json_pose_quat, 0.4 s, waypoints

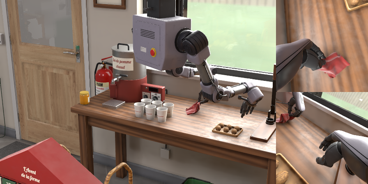R 576 -93 882, -7 28 -96, 75 65 13, 32, tips 15 23 124, 23 70 125, 5 70 125, -13 70 121, -33 71 109. L 529 245 875, -46 34 -82, -55 61 56, 0, tips 15 -43 122, 21 -56 125, 5 -54 123, -12 -43 55, -28 -40 51. Base. Camera -1339 -1726 1850, 54 78 -32, 82 -57 -1
{"right": {"position": [0.576, -0.093, 0.882], "rotation": [0.091, -0.401, -0.904, -0.114], "gripper": 0.032, "thumb": [0.015, 0.023, 0.124], "index": [0.023, 0.070, 0.125], "middle": [0.005, 0.070, 0.125], "ring": [-0.013, 0.070, 0.121], "little": [-0.033, 0.071, 0.109]}, "left": {"position": [0.529, 0.245, 0.875], "rotation": [0.160, 0.359, -0.884, -0.254], "gripper": 0.000, "thumb": [0.015, -0.043, 0.122], "index": [0.021, -0.056, 0.125], "middle": [0.005, -0.054, 0.123], "ring": [-0.012, -0.043, 0.055], "little": [-0.028, -0.040, 0.051]}, "base": [0.000, 0.000, 0.000]}

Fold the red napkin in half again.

{"right": {"position": [0.577, -0.093, 0.882], "rotation": [0.089, -0.404, -0.903, -0.115], "gripper": 0.031, "thumb": [0.015, 0.024, 0.124], "index": [0.022, 0.070, 0.125], "ring": [-0.012, 0.070, 0.121]}, "left": {"position": [0.550, 0.234, 0.842], "rotation": [0.081, 0.342, -0.903, -0.246], "thumb": [0.020, -0.074, 0.105], "index": [0.019, -0.036, 0.116], "middle": [0.005, -0.040, 0.116], "ring": [-0.012, -0.042, 0.056], "little": [-0.027, -0.040, 0.051]}}
